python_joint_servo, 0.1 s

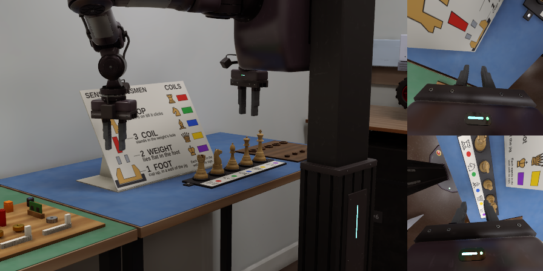R joints 103 26 -110 139 -72 -4 112, 265 -81 190, 0 0 -100, 100 -4 0, 40. L joints 97 76 -119 119 -69 -9 72, 360 327 126, 0 -1 -100, -87 -50 0, 28. Torso joints 814. Base. Camera -912 1190 429, 72 -67 -18, -68 -73 0
right.servo_j([1.789, 0.460, -1.918, 2.422, -1.261, -0.061, 1.961])
right.gripper.move(0.040)
left.servo_j([1.700, 1.320, -2.079, 2.085, -1.213, -0.155, 1.253])
left.gripper.move(0.028)
torso.move(0.814)
base.move(0.000, 0.000, 0.000)

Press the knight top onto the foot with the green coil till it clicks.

right.servo_j([1.792, 0.465, -1.916, 2.426, -1.264, -0.055, 1.960])
